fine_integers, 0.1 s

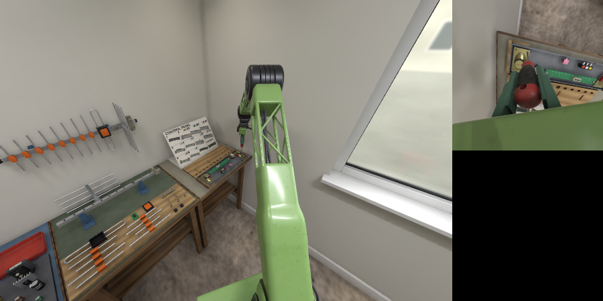R 944 -229 158, 0 1 -100, -87 49 0, 32. Base. Camera 25 170 761, 79 -23 -56, -28 -96 0
94436,-22888,15835,-15851,27114,97,3210,0,0,0

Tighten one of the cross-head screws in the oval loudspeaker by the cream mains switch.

94406,-22878,15437,-13796,28211,96,50,6,-1,0
